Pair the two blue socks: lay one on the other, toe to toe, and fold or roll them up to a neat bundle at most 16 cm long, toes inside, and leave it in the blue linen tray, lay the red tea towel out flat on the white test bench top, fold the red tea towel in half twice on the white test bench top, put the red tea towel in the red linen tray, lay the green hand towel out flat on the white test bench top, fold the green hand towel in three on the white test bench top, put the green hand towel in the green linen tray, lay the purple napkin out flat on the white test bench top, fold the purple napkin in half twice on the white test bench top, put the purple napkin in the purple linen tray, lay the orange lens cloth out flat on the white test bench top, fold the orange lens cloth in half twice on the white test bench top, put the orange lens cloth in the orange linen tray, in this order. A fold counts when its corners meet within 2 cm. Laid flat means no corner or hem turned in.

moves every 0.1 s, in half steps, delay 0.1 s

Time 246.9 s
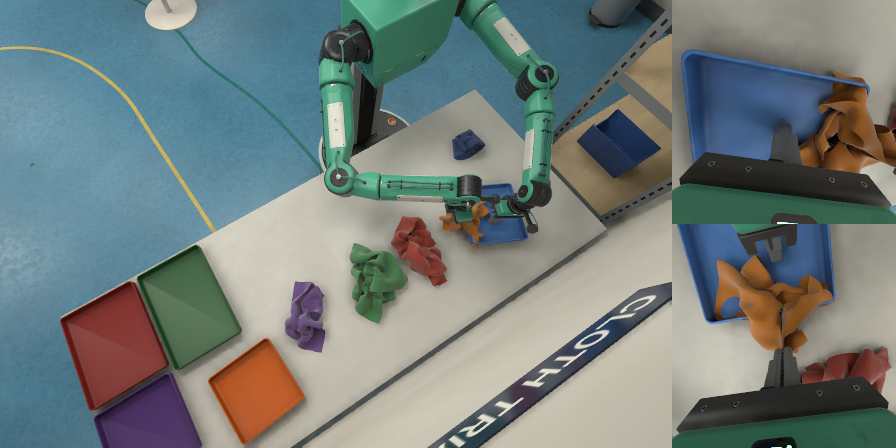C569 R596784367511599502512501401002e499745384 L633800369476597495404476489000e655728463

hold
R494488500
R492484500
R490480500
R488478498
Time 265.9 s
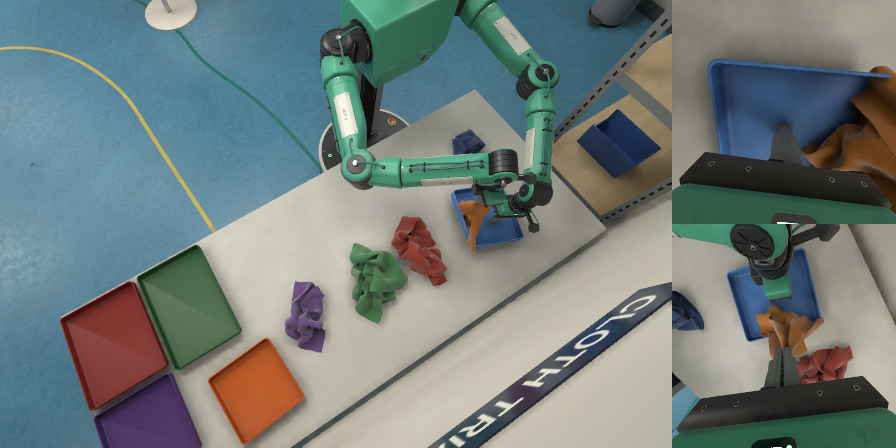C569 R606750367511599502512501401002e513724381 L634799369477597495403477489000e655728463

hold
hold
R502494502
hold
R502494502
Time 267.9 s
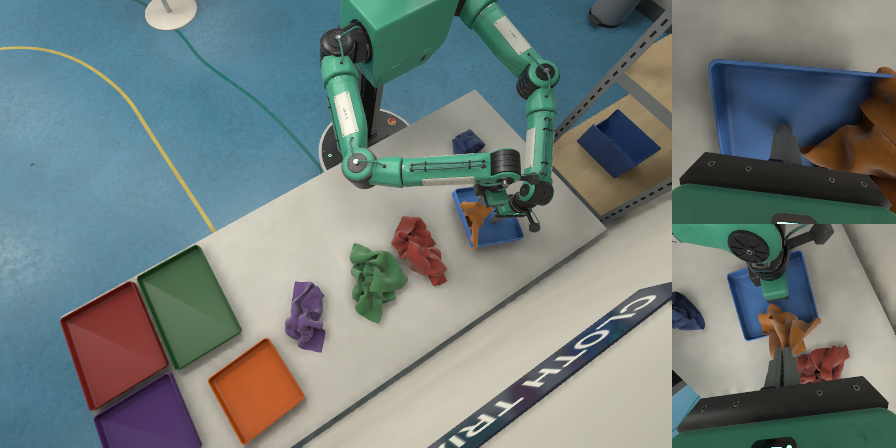C569 R606748366511599502512501401002e513722381 L634799369477597495403477489000e655727463

hold
hold
R500488500
R502484498
R504480498
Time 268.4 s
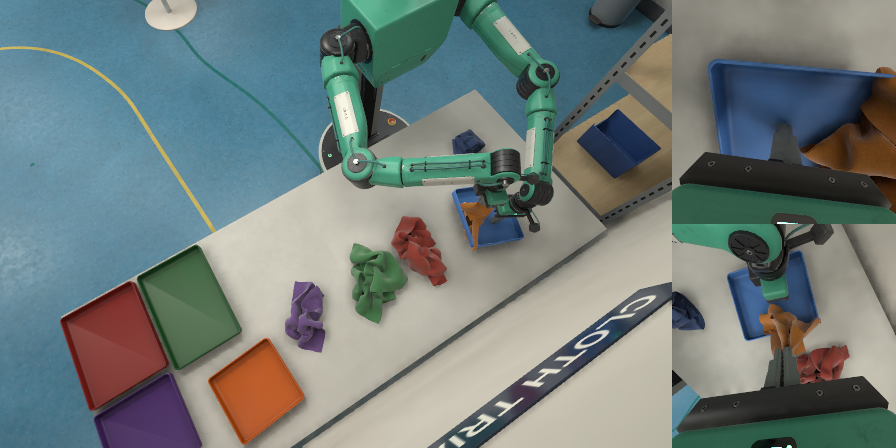C569 R606747365511599502512501401002e514722381 L634798369477597495403477489000e655727463

R506478498
R506480498
R504482498
hold
hold
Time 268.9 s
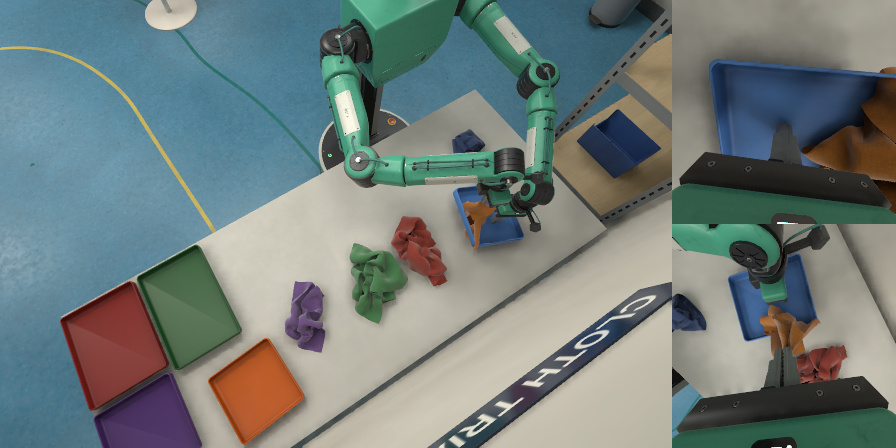C569 R607745365511599502512501401002e515721381 L634798369477597495403476489000e656727463

hold
hold
hold
R498484500
R498480502
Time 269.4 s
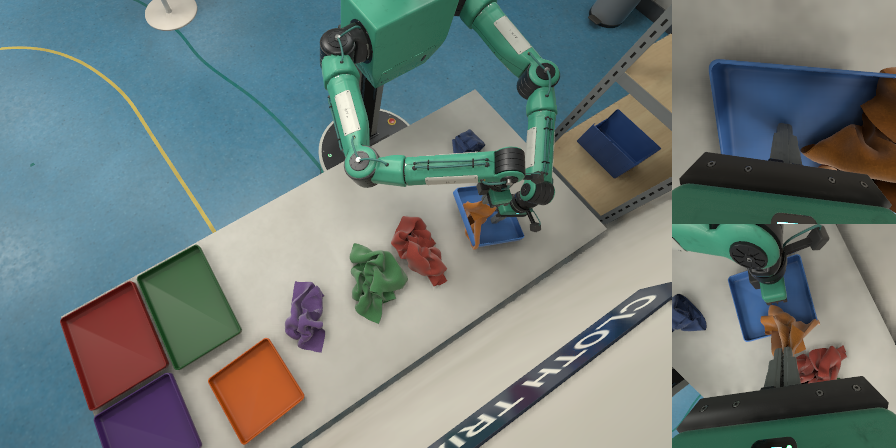C569 R607745365511599502512501401002e515721381 L634798369477597495403476489000e656727463

R498478502e500482498 Le488520494
R498480504e500474498
R498482502
hold
hold
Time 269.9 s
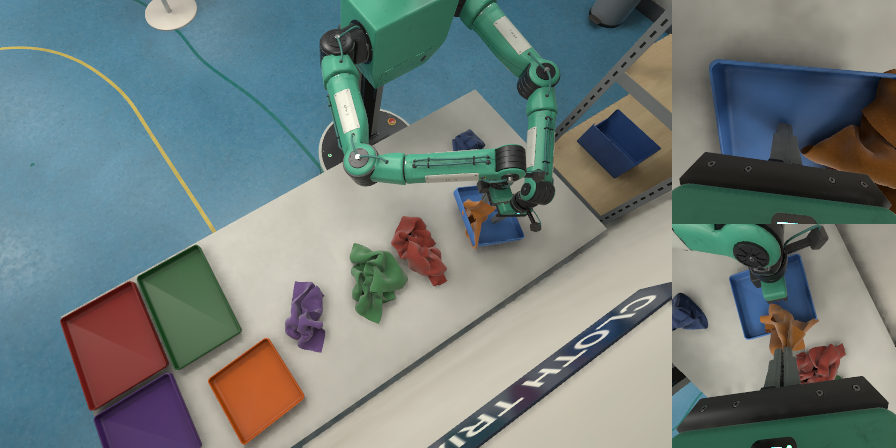C569 R607743365511599502512501401002e514718381 L634797369477597495404476489000e656727463

hold
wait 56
R496486500
R492484498
R488482496
R486480496
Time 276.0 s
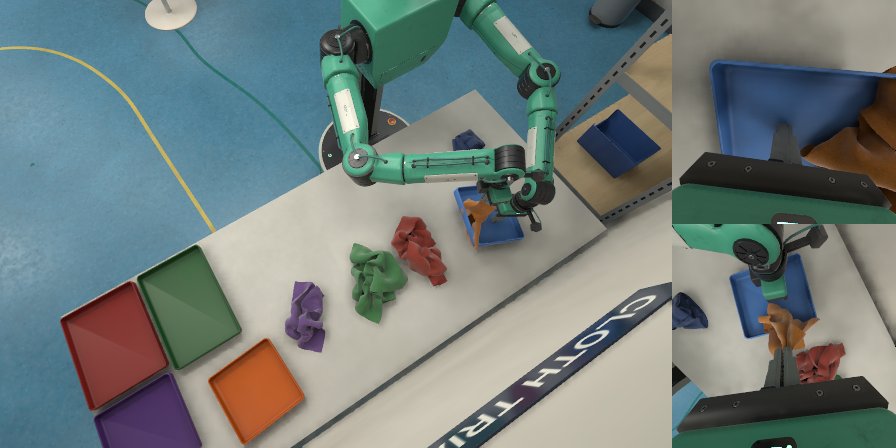C569 R606742365511599502512501401002e513717380 L634797369476597494404476489000e656727463

R486480496
R488482496
R494480498
R498480500
hold
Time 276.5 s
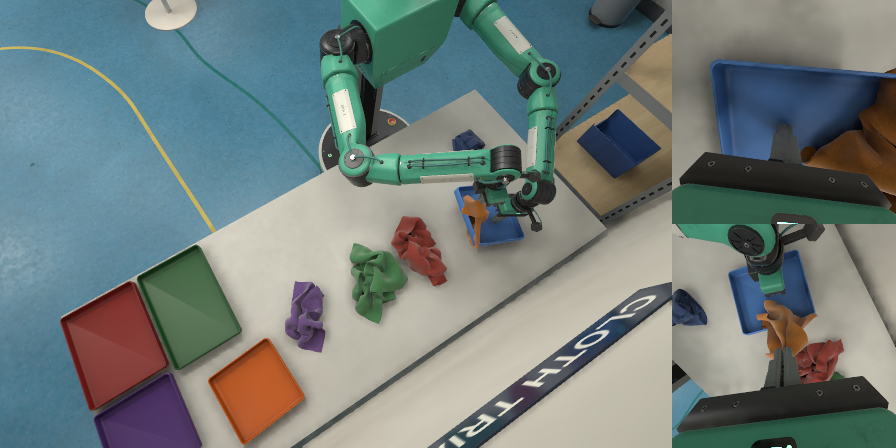C569 R603741364511599502512501401002e511717380 L634797369475597494404475489000e656727463

hold
hold
hold
hold
R498484500
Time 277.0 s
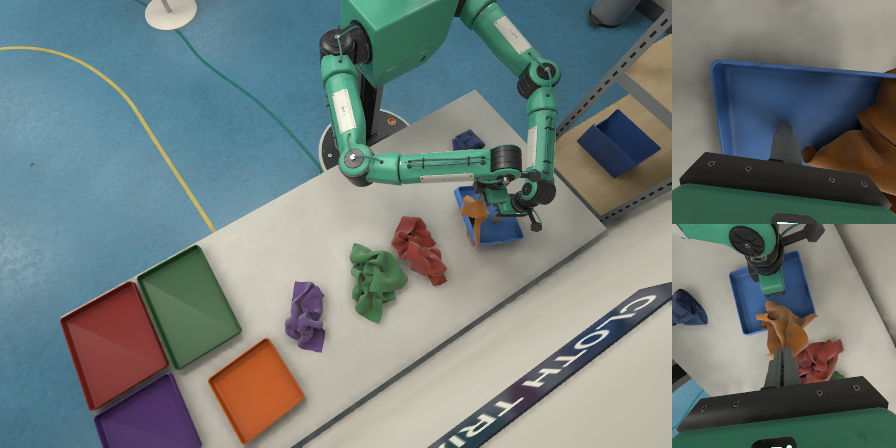C569 R603740364511599502512501401002e511717380 L634797368475597494404474489000e656727463

R494482498
R494480498e496482498
R494480498e494482498
R496480500e496488500
Re500494500
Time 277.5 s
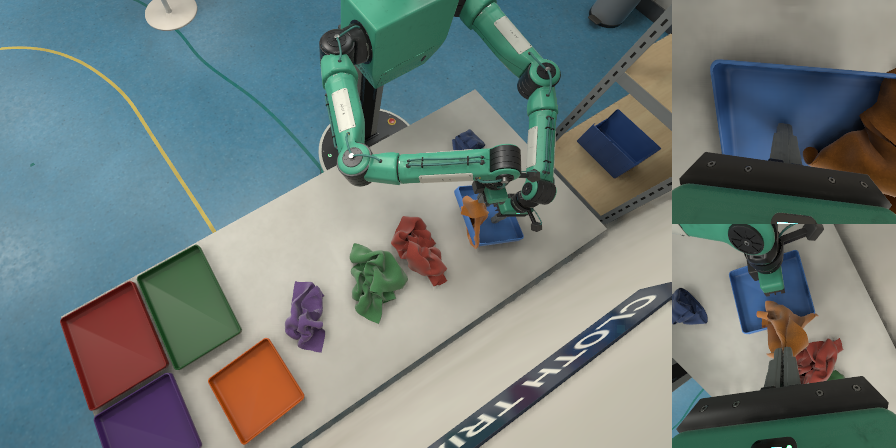C569 R602740364511599502512501401002e510716380 L634796368475597494404474489000e656727463

hold
hold
hold
hold
hold
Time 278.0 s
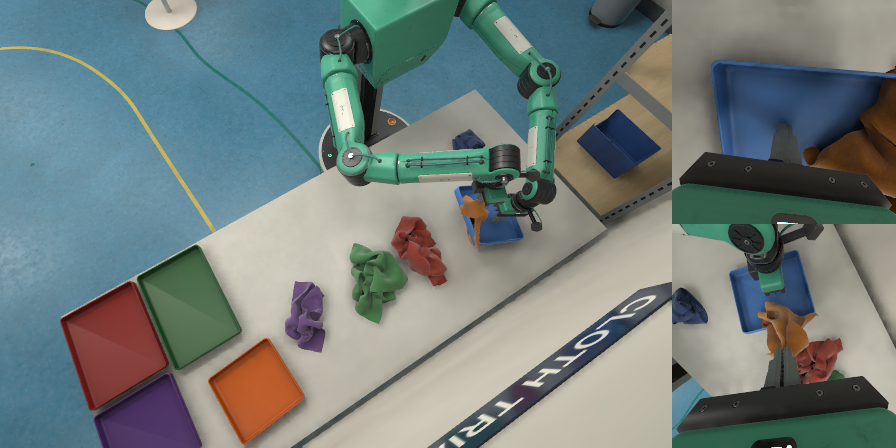C569 R602740364511599502512501401002e510715380 L634796368475597494404474489000e656727463

R496482498
R494482498
R494480498
R494482498
R496482498
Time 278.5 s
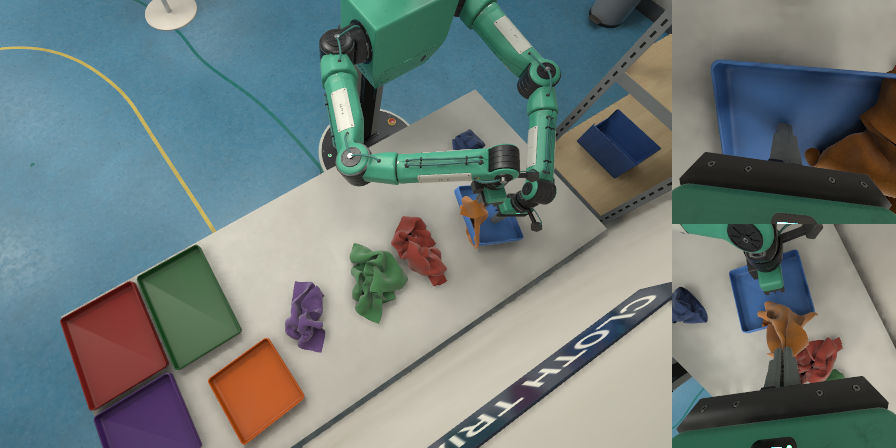C569 R601739363511599502512501401002e509715380 L633796368474596494404474489000e656727463

hold
hold
hold
hold
hold
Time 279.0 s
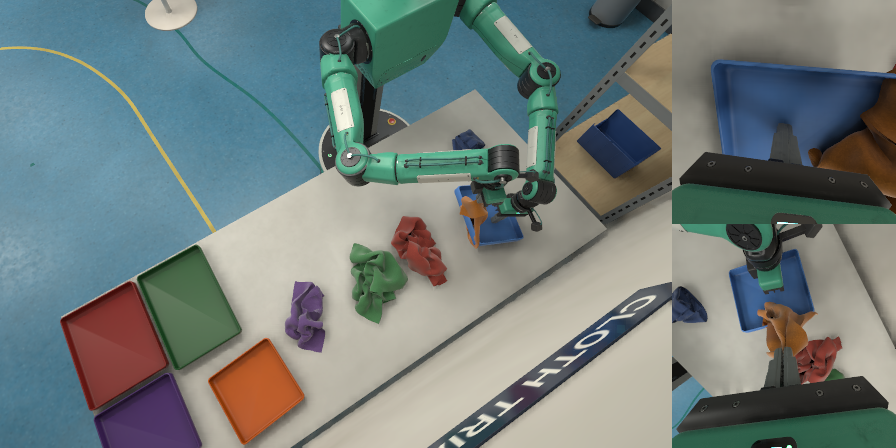C569 R601739363511599502512501401002e509715380 L633796368474596494404474489000e656727463

hold
hold
hold
hold
hold
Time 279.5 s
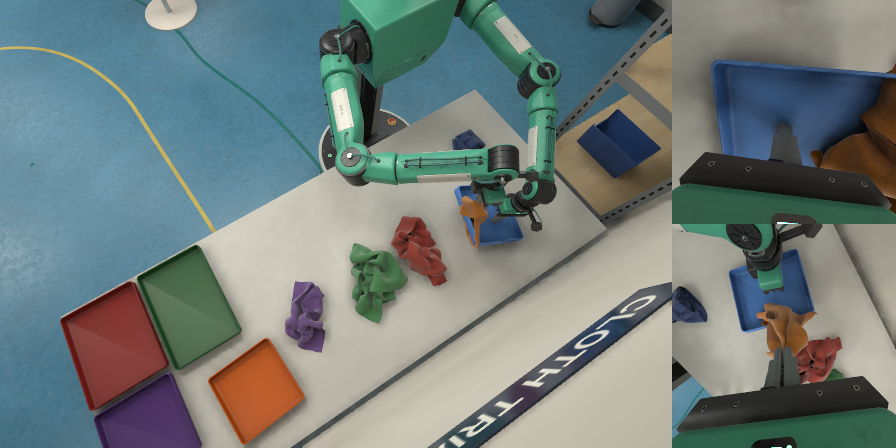C569 R601739363511599502512501401002e509715380 L633796368474596494404474489000e656727463

hold
hold
hold
hold
hold
